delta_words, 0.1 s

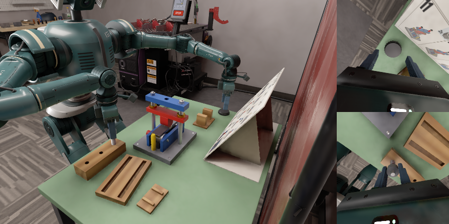R -196 431 618, 0 100 1, 38 1 -93, 29. L 285 467 930, 0 100 -1, -14 -1 -99, 75. Base. Camera 522, 1 49 87, 100 -1 0

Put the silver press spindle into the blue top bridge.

R up 4 near 1 tipaway 0 close 28 L right 0 B500500500
